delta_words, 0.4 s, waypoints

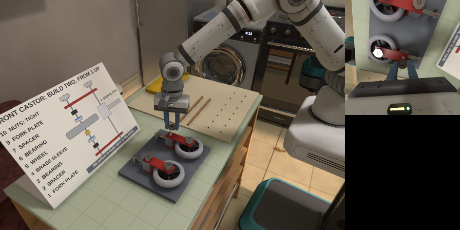R -5 550 691, 0 100 1, -98 0 20, 25. Camera 1453, 0 59 81, 100 1 0

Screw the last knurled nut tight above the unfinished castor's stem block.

R left 1 down 2 near 6 tipaway 0 close 10
